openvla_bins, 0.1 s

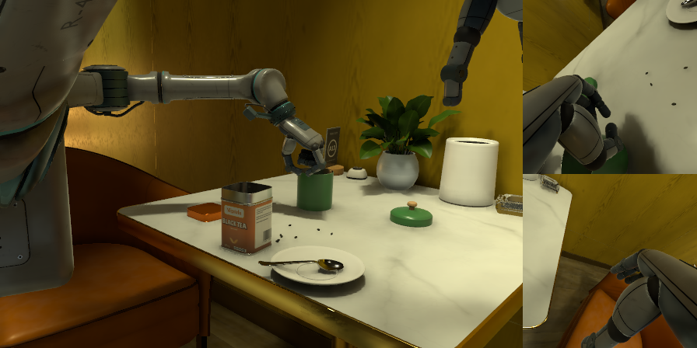R 233 -79 437, -1 98 21, 95 -5 30, 93, tips 15 -10 122, 21 103 119, 4 105 123, -13 105 119, -28 102 98. L 95 7 1013, 1 95 31, -88 -14 46, 0, tips 18 -36 105, 19 -61 104, 6 -35 83, -9 -31 76, -18 -31 67. Camera 1058, 2 -98 -21

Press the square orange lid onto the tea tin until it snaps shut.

128 128 128 128 128 128 255 128 128 128 128 128 128 128 128 128 128 128 128 128 128 128 124 141 119 122 134 133 12 128 128 128 128 128 128 128 128 128 128 128 128 128 128 128
